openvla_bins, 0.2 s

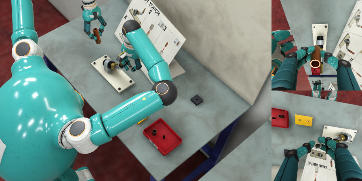R -22 -101 1563, -2 59 81, -78 -52 35, 8, tips 0 -13 145, 12 11 146, -12 13 147. L -183 -262 1671, 13 74 66, 82 -45 35, 13, tips 0 16 145, 12 -12 146, -12 -16 146. Base. Camera 2233, 2 -58 -81

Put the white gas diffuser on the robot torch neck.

121 112 130 128 128 128 0 128 128 128 128 128 128 128 128 128 128 128 128 128 128 128 0 128 128 128 128 128 128 128 128 128 128 128 128
